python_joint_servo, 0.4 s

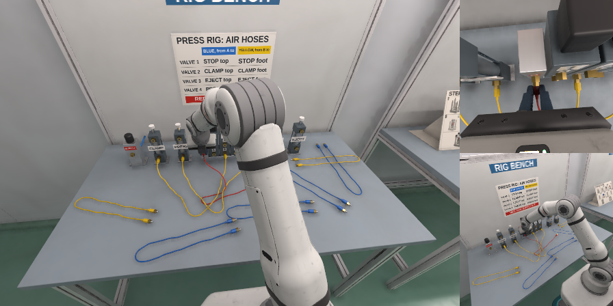R joints -20 32 96 -16 30 32, 676 191 884, 41 0 -91, 1 -100 0, 13. Torso joints 390. Base. Head -6 40. Camera 8 142 1431, 76 -8 -64, -10 -99 0
arm.servo_j([-0.348, 0.550, 1.674, -0.274, 0.531, 0.552])
arm.gripper.move(0.013)
torso.move(0.390)
base.move(0.000, 0.000, 0.000)
head.move(-0.103, 0.697)

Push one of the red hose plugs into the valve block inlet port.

arm.servo_j([-0.351, 0.536, 1.699, -0.297, 0.515, 0.579])
arm.gripper.move(0.000)
head.move(-0.102, 0.698)
